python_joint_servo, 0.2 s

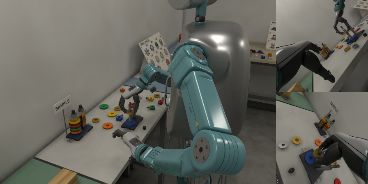R joints 22 18 -56 127 2 -90 39, 352 -20 92, 1 1 -100, 92 39 1, 33, tips 15 20 125, 21 69 125, 4 68 125. L joints -53 60 -6 125 53 24 -22, 274 250 82, 55 -33 -77, -66 40 -64, 96, tips 15 12 123, 21 -106 124, 4 -106 125. Torso joints 352. Base. Camera -36 970 710, 30 -85 -44, -94 -33 0
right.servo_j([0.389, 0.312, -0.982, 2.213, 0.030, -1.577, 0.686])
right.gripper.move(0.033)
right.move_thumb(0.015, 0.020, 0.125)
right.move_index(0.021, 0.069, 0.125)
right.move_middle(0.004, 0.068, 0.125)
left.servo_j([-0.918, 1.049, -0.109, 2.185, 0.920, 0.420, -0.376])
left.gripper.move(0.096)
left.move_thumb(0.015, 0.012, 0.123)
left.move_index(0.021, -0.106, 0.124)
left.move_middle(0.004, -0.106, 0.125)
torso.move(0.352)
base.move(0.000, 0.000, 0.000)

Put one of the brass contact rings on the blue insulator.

right.servo_j([0.381, 0.317, -0.985, 2.200, 0.024, -1.555, 0.687])
right.gripper.move(0.019)
right.move_thumb(0.016, 0.030, 0.123)
right.move_index(0.021, 0.061, 0.124)
right.move_middle(0.004, 0.067, 0.125)
